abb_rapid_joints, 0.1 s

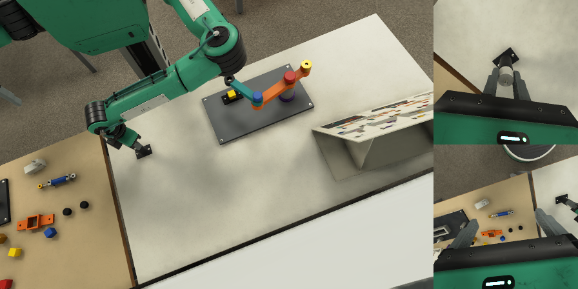R joints 114 64 -79 125 118 -109 67, 399 -292 320, 0 0 -100, 0 100 0, 110. L joints 96 18 -101 104 93 -80 45, 507 -10 85, 0 0 -100, 66 76 0, 27. Torso joints 559. Camera 899 310 891, -36 -5 -93, 23 96 -14
T_ROB_R: MoveAbsJ [113.6,64.4,-79.1,125.5,118.1,-109.3,66.9], vmax, fine, tool0;
T_ROB_R: g_MoveTo 110.0;
T_ROB_L: MoveAbsJ [96.3,17.8,-100.8,104.3,93.4,-79.9,44.8], vmax, fine, tool0;
T_ROB_L: g_MoveTo 26.5;
Set_torso [559.5];

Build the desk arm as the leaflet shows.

T_ROB_R: MoveAbsJ [113.4,64.5,-79.2,125.7,118.0,-109.1,66.9], vmax, fine, tool0;
T_ROB_L: MoveAbsJ [97.2,17.8,-101.2,104.5,94.2,-79.6,44.7], vmax, fine, tool0;
T_ROB_L: g_MoveTo 0.4;
Set_torso [561.3];
